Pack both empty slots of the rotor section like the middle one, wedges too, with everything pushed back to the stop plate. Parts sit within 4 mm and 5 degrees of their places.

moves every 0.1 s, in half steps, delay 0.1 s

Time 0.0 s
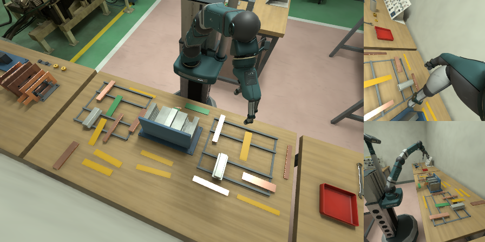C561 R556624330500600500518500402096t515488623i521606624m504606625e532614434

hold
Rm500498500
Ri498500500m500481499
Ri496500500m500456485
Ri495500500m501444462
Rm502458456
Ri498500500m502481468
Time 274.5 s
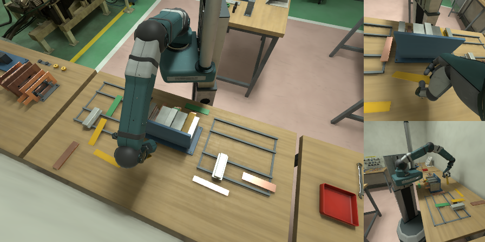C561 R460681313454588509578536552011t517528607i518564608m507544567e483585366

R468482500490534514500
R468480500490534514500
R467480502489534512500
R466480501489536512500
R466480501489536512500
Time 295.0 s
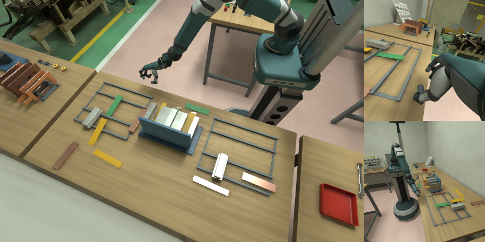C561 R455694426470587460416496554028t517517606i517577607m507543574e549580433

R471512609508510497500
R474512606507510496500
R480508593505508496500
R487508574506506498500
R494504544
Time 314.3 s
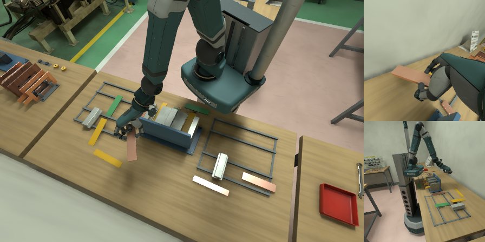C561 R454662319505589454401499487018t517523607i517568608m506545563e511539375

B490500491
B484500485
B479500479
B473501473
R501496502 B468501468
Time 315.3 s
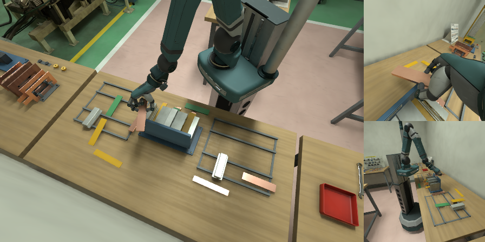C561 R463662353497589454400499505018t517523607i517568608m506545563e528539397

B440503445
B437503443
B434504440
B431504436
B428505435
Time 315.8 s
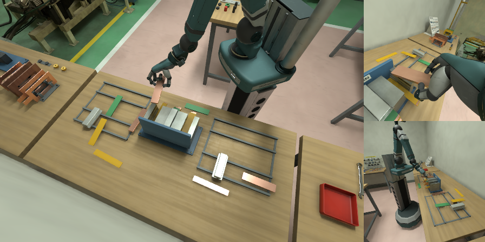C561 R481662389487589456403499526018t517523607i517568608m506545563e552539418

B426505433
B424505431
B423505431
B422505429
B421506428
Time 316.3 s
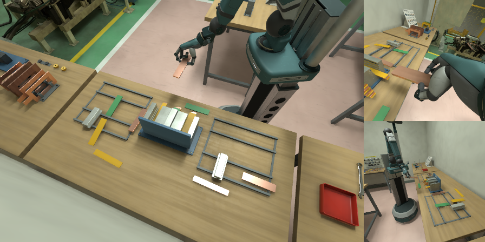C561 R512662426477589460413499548018t517523607i517568608m506545563e587539436

B421506428
B422506429
R500498500 B422506430
B423506431
B424505432
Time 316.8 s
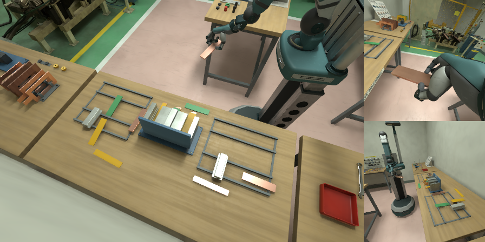C561 R553662456467589468428499570018t517523607i517568608m506545563e628539446

B427505434
B429505436
B431505437
B434504441
B437504444
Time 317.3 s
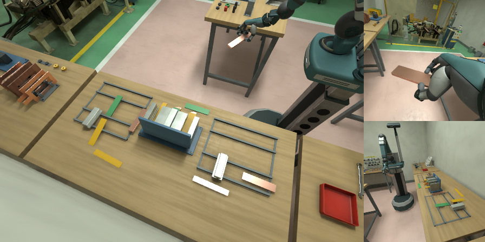C561 R597662473460589477447499585018t517523607i517568608m506545563e668539445

B441504447
R497498499 B445503450
B449503456
B453503460
B458502464
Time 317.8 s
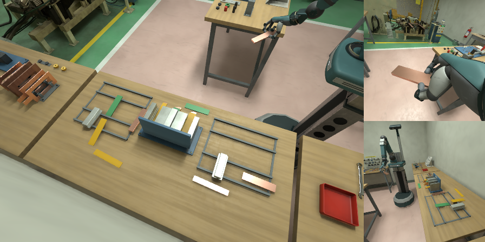C561 R633662479457589484464499593018t517523607i517568608m506545563e698539438

B463502470
B468501475
R499498498 B473501479
B478501485
R497498499 B484501489
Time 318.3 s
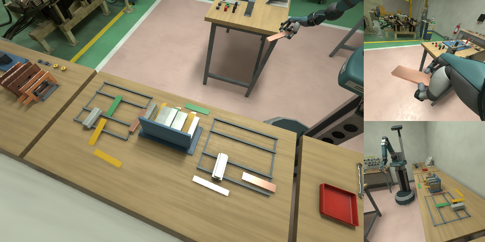C561 R655662479455589489474499597018t517523607i517568608m506545563e716539430

B490501494
B495500497
B499500501
B502500508
B504501517
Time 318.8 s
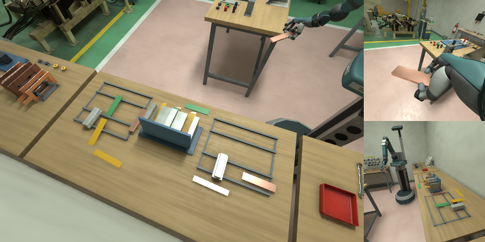C561 R658662477455589490475499597018t517523607i517568608m506545563e721539427

B506501526
R499498498 B507501534
B509501542
R499498498 B510501550
B511501558
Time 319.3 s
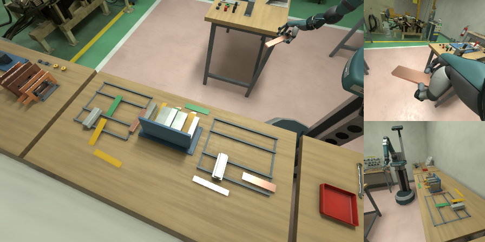C561 R646662467457589484463499593018t517523607i517568608m506545563e715539425

R499498498500498500500 B512501563
B513501570
R499498498 B514501575
R499498498 B514502579
B515502582
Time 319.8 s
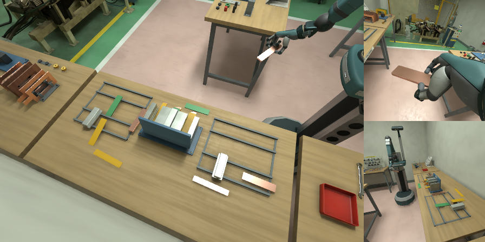C561 R626662442462589474441499581018t517523607i517568608m506545563e704539420

B516502584
B516502584
B515502585
B515502585
B515502584
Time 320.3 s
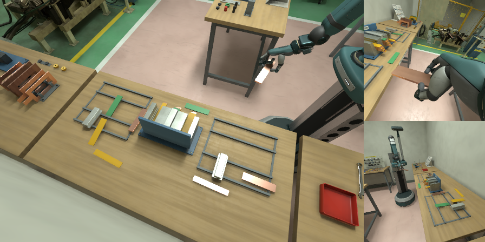C561 R611662406472589464419499559018t517523607i517568608m506545563e692539409

B515502581
B514502578
B513502573
B512502567
B511502561
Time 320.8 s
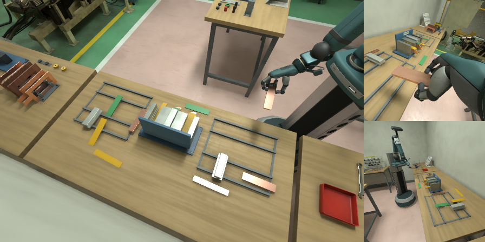C561 R607662371483589457406499534018t517523607i517568608m506545563e684539395

B509502555
B508502548
B507502541
B505502532
R498498501 B503502523
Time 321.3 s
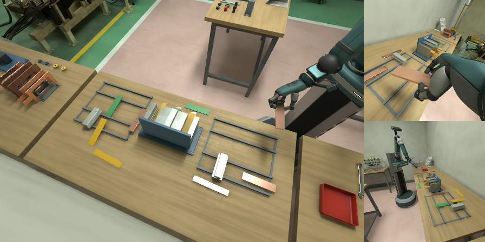C561 R610662348491589455401499517018t517523607i517568608m506545563e682539386

R501496502498500501500 B502502516
R501496502
hold
hold
hold
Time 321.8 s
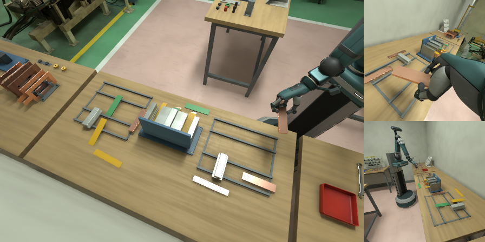C561 R611662345492589455401498514018t517523607i517568608m506545563e681539384

R476502497500502500500 B500500500
R446506497500504500500
R418512495499506503500
R402514497499508503500
R395514501499508503500
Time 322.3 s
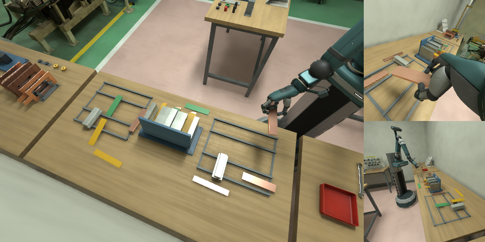C561 R599664344490589455401498517018t517523607i517568608m506545563e675541382

R392514506499508503500
R392516511499508503500
R391514513499508503500
R392514517499508504500t500517493i504482490
R391514521499510504500
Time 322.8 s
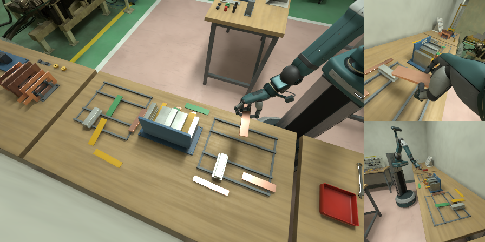C561 R571668345486588456403497524018t517523607i517568608m506545563e658552380

R392514525499510503500
R394512529499510503500
R396512530499508504500
R396512535499508504500
R396514537499508504500
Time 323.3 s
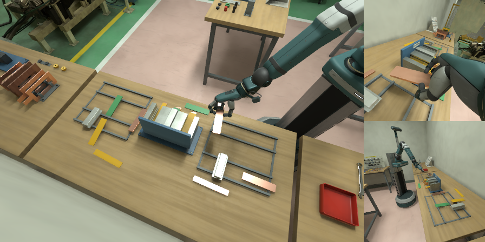C561 R544673351481588457405495531018t515523607i519568608m506545563e644565381

R397514540499510503500
R406514540499508503500
R416512538499508504500
R440512530t503517493
R466510520
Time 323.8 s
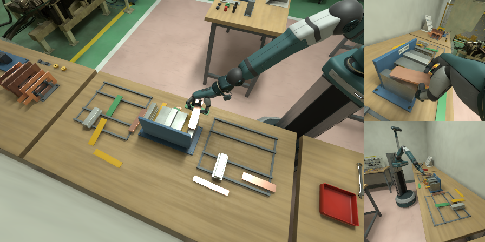C561 R520677360477588458408493538018t515523607i519568608m506545563e632582384

R487506511
R493500504
hold
R500498500498500501500
hold
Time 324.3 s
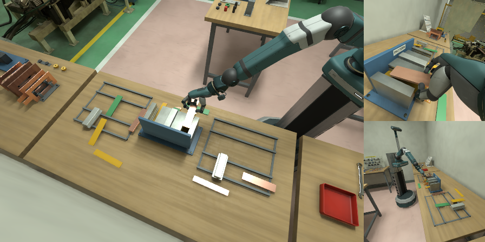C561 R517679362476588459408493539018t516523608i519568608m506545563e630588385

hold
R500496500500500500500
hold
R503500501497502499500
R503504503493506498500
R503510503491510497500
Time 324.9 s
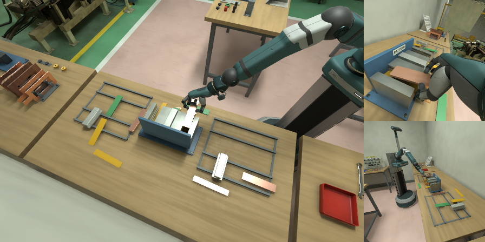C561 R517679362476588458408493539018t516523608i519568608m506545563e630588385

R503510503490510495500t504517493
R503510503491508497500
R503508501
R502506499
R502502499500498500500
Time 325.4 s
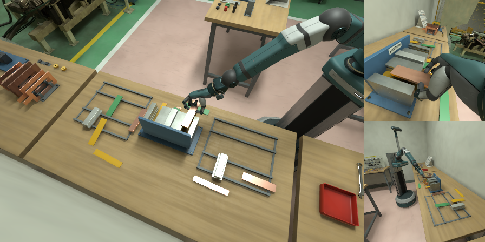C561 R517682363475585454411499546018t518523608i519568608m506545563e629589385

R502502499502498499500
R504502499504496499500
R502502499506496498500
R502502499506494498500
R502506499
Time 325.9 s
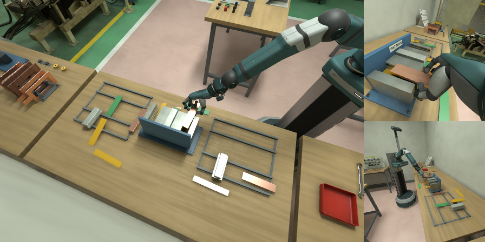C561 R518684363476586455410498544018t519523608i519568608m507545563e629590385

R502512499499500498500
R500516500496504501500
R500518500494504502500
R500520500496504499500
R503518501497502497500
